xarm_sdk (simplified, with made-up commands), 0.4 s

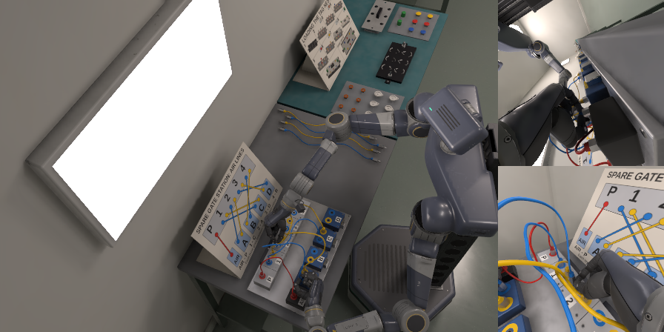R 573 204 74, -11 54 -84, 96 28 5, 0, tips 16 41 124, 17 52 125, 7 44 66, -10 42 58, -21 41 53. L 481 333 77, 75 -63 -21, 63 77 -9, 0, tips 16 -36 106, 19 -56 108, 7 -45 62, -10 -43 55, -22 -42 51. Base. Camera 416 885 1633, 16 -53 -83, -98 -14 -11
right.set_servo_cartesian([573.2, 204.3, 74.0, 176.7, -33.0, 107.8])
right.set_gripper_position(0)
right.move_thumb(15.9, 41.0, 123.7)
right.move_index(16.6, 51.8, 125.0)
right.move_middle(6.6, 44.1, 65.7)
right.move_ring(-9.8, 42.1, 58.4)
right.move_little(-21.2, 40.7, 52.9)
left.set_servo_cartesian([481.4, 333.3, 77.3, -156.8, 76.9, 163.6])
left.set_gripper_position(0)
left.move_thumb(16.1, -36.0, 106.2)
left.move_index(19.1, -55.6, 108.4)
left.move_middle(6.8, -45.0, 62.4)
left.move_ring(-9.7, -43.0, 55.5)
left.move_little(-22.1, -41.7, 50.7)
base.move(0.0, 0.0, 0.0)

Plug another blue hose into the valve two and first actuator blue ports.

right.set_servo_cartesian([573.2, 205.6, 70.9, 176.7, -33.0, 107.8])
right.set_gripper_position(1)
right.move_thumb(15.9, 50.9, 120.8)
right.move_index(18.1, 42.0, 121.3)
right.move_middle(6.6, 44.1, 64.4)
right.move_ring(-9.9, 42.1, 57.4)
right.move_little(-21.2, 41.7, 52.0)
left.set_servo_cartesian([482.2, 335.1, 69.4, -157.3, 76.4, 163.2])
left.move_thumb(19.1, -50.2, 98.1)
left.move_index(21.7, -41.3, 99.4)
left.move_middle(6.8, -45.1, 63.2)
left.move_ring(-9.8, -43.2, 55.3)
left.move_little(-21.6, -41.2, 51.4)
